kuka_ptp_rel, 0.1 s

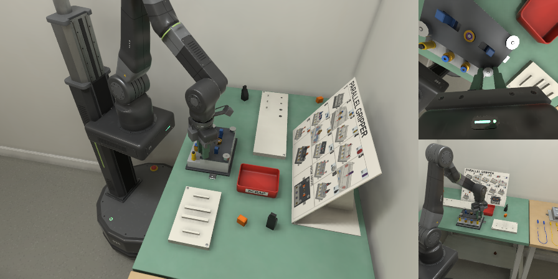R joints 9 27 102 0 51 115, 444 -127 77, 0 0 -100, 83 -56 0, 22. Torso joints 430. Base. Camera 774 -734 774, -33 65 -68, 89 45 -1

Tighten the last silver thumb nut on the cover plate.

GRIP(0.0)
